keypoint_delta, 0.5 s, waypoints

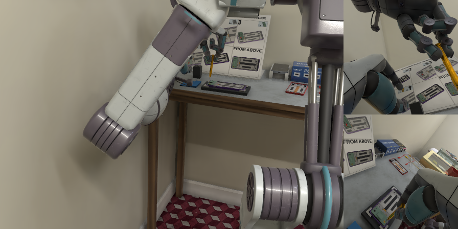R 168 304 1394, 5 100 1, 100 -5 -5, 0, tips 22 48 153, 25 70 155, 9 56 79. L 85 351 1495, 44 36 82, 4 91 -42, 12, tips 22 -35 154, 23 -82 155, 9 -54 92. Base. Camera 1254, 1 37 93, 100 -3 0

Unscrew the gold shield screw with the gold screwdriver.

R491501497511500503511499505t501510497i501489497m500500500 L500500500500505497499497501t500500500i500500500m500500500 B500500500
